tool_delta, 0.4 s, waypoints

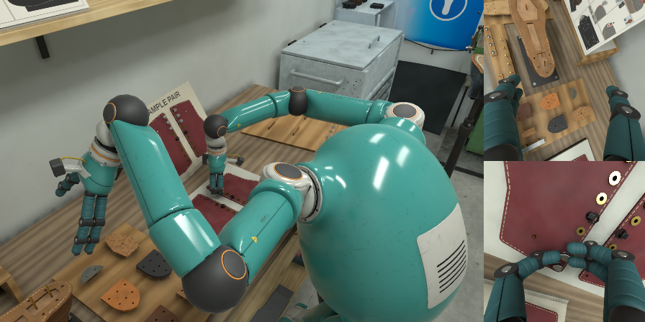R -75 762 905, 0 100 0, -5 0 -100, 9, tips 0 -14 129, 12 11 129, -12 12 130. L -319 482 489, -54 82 -18, -55 -19 81, 126, tips 0 75 145, 12 -74 147, -12 -74 147. Base. Camera 1611, 0 58 81, 100 0 0

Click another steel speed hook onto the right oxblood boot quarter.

R500500497500500500497t500502500i500500501m500498499 L500500500 B500500500
